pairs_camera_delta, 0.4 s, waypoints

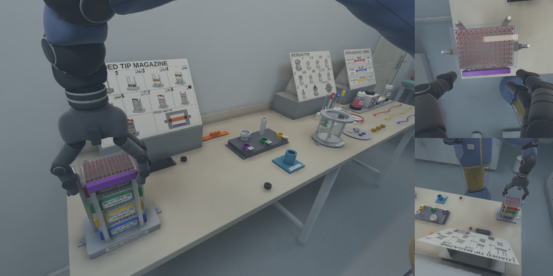R -214 89 444, -7 84 54, 91 -16 38, 118, tips 0 -70 177, 15 78 178, -15 63 179. Base. Camera 542, 4 -86 -50

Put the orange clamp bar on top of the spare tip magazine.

position x=+11 y=-32 z=-10 rotation rx=-0.1 ry=+0.0 rz=-0.1 grip=+6 thumb thumb_x=+0 thumb_y=-5 thumb_z=+0 index index_x=+0 index_y=-7 index_z=+0 middle middle_x=+0 middle_y=+9 middle_z=-1 | base forward=+0 left=+0 turn_left=+0.0
